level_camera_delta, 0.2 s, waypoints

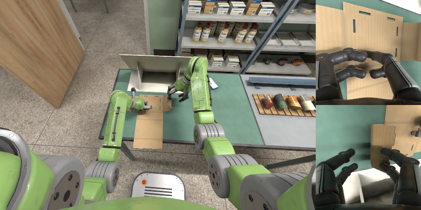R 104 665 471, -30 95 1, -95 -30 2, 51, tips 18 -35 146, 18 32 146, -18 32 146, -18 -32 146. L -80 720 436, 37 85 37, 92 -38 -6, 0, tips 0 0 147, 18 -11 108, -18 -11 108, -18 11 108. Base. Head 4 58. Camera 1597, 0 85 53, 100 0 0

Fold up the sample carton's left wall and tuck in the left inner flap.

R489502501500500504503t500499501i500502500m500502500r500498500 L500511498498500501500t500499500i500500500m500500500r500500500 B500500500
